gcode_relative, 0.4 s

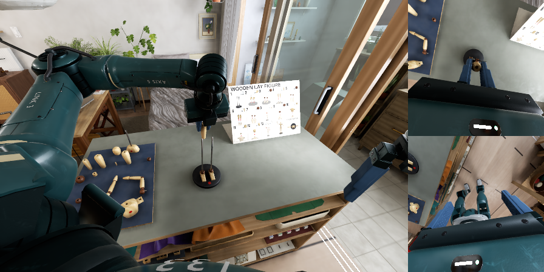R 326 -133 363, 0 0 -100, 0 -100 0, 110. L 458 262 279, 31 29 -90, 72 -69 3, 19. Base. Head 31 38. Camera 103 45 570, 67 41 -62, 52 -86 0

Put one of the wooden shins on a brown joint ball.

T2 G91 G1 X4.0 Y4.9 Z-1.9 A0.0 B0.0 C0.0 S13.5
